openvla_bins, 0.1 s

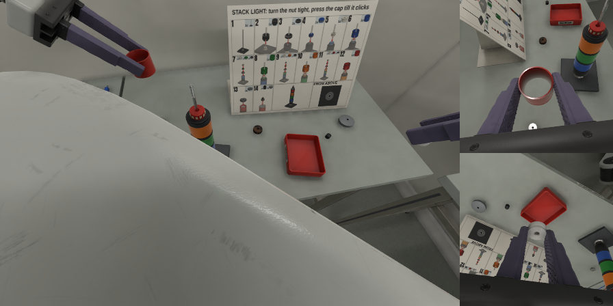R 303 -34 270, -22 13 97, -87 43 -25, 26. L -196 -200 377, 71 29 65, 10 86 -50, 49. Base. Head 35 60. Camera 475, 0 -50 -87

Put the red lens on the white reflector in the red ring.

128 127 128 130 127 126 45 130 127 128 128 129 130 92 128 128 129 128 128
